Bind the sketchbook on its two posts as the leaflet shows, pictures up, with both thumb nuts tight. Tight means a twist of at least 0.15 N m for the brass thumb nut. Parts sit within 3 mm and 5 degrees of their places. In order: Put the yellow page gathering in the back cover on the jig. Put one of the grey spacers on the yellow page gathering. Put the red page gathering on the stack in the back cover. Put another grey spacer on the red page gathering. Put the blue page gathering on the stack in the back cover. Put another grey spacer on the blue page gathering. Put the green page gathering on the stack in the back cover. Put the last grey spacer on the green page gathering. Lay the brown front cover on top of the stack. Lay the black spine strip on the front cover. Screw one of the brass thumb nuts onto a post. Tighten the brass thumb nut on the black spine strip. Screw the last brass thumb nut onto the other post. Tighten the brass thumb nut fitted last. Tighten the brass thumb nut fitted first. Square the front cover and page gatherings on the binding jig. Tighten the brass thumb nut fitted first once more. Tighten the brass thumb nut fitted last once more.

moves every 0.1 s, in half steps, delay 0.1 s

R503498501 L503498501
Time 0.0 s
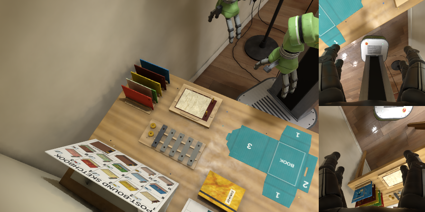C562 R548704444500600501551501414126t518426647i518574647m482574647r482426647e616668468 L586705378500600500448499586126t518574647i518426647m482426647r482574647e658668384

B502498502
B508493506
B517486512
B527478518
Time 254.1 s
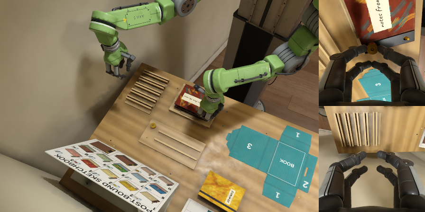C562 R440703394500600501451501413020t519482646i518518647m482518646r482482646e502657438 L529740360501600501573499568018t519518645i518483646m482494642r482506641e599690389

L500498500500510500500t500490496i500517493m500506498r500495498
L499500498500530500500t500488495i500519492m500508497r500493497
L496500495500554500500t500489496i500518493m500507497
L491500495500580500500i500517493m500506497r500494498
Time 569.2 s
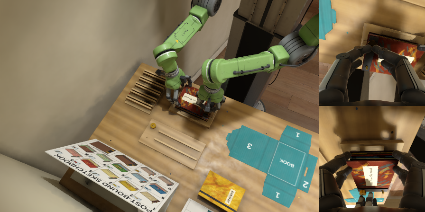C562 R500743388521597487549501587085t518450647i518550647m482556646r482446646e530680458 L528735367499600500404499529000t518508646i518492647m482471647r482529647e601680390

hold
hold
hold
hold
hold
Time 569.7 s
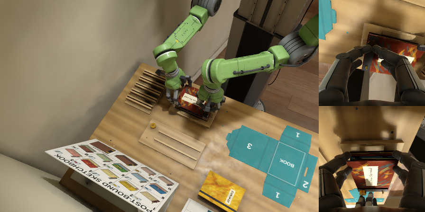C562 R500743388521597487549501587085t518450647i518550647m482556646r482446646e530680458 L528736367499600500404499529000t518508646i518492647m482471647r482529647e601680390

hold
hold
hold
hold
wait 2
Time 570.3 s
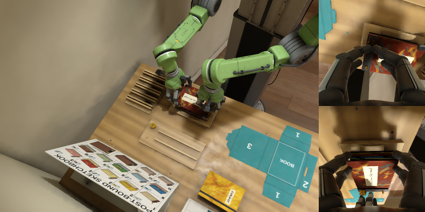C562 R500743388521597487549501587085t518450647i518550647m482556646r482446646e530680458 L528736367499600500404499529000t518508646i518492647m482471647r482529647e601680390

hold
hold
hold
hold
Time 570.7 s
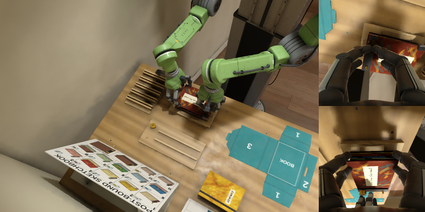C562 R500743388521597487549501587085t518450647i518550647m482556646r482446646e530680458 L528736367499600500404499529000t518508646i518492647m482471647r482529647e601680390

hold
hold
hold
hold
hold
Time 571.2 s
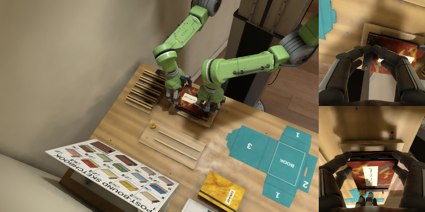C562 R500743388521597487549501587085t518450647i518550647m482556646r482446646e530680458 L528736367499600500404499529000t518508646i518492647m482471647r482529647e601680390

hold
hold
hold
hold
hold
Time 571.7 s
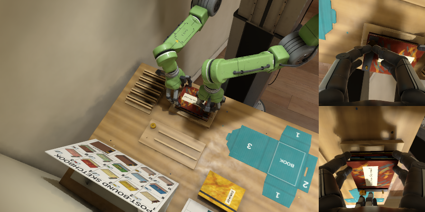C562 R500743388521597487549501587085t518450647i518550647m482555646r482446646e530680458 L528736367499600500404499529000t518508646i518492647m482471647r482529647e601680390

hold
hold
hold
hold
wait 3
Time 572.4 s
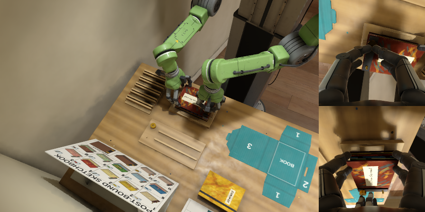C562 R500743388521597487549501587085t518450647i518550647m482556646r482446646e530680458 L528736367499600500404499529000t518508646i518492647m482471647r482529647e601680390

hold
hold
hold
hold
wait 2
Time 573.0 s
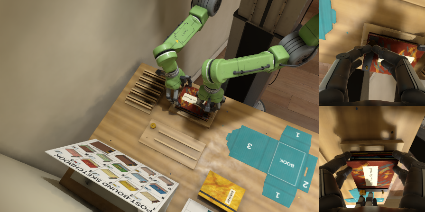C562 R500743388521597487549501587085t518450647i518550647m482555646r482446646e530680458 L528736367499600500404499529000t518508646i518492647m482471647r482529647e601680390

hold
hold
hold
hold
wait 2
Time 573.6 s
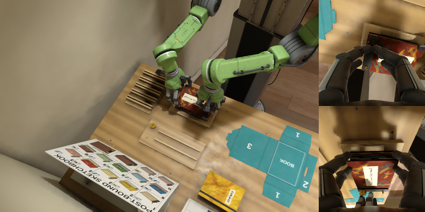C562 R500743388521597487549501587085t518450647i518550647m482556646r482446646e530680458 L528736367499600500404499529000t518508646i518492647m482471647r482529647e601680390

hold
hold
hold
hold
hold
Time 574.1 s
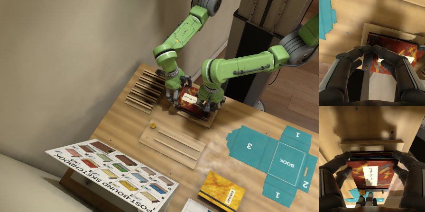C562 R500743388521597487549501587085t518450647i518550647m482555646r482446646e530680458 L528736367499600500404499529000t518508646i518492647m482471647r482529647e601680390

hold
L497500503500484500500
L494502507500464500500
L491502504500440500500
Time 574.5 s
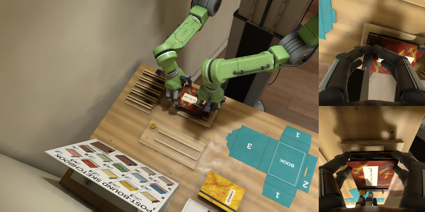C562 R500743388521597487549501587085t518450647i518550647m482555646r482446646e530680458 L527736367499600500403499526000t518508646i518492647m482471647r482529647e600680390

L487502501500422500500
L486502497500414500500
L485502495500412500500
L486502493500412500500
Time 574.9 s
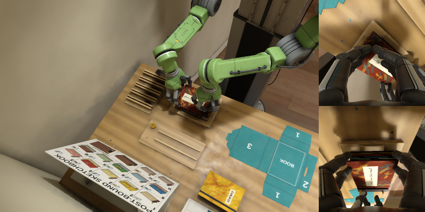C562 R500743388521597487549501587085t518450647i518550647m482556646r482446646e530680458 L525736367500600499403500476000t518508646i518492647m482471647r482529647e598682390

L488500492500414500500
L492500490500414500500
L494500490500416500500
L494502492500430500500
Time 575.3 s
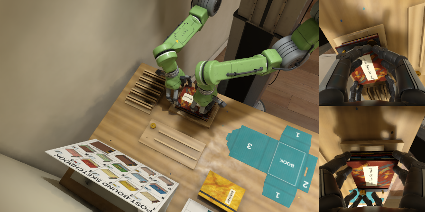C562 R500743388521597487549501587085t518450647i518550647m482556646r482446646e530680458 L523736366500600499434500425000t518508646i518492647m482471647r482529647e595683389

L495502493500448500500
L498502496500472500500
hold
hold
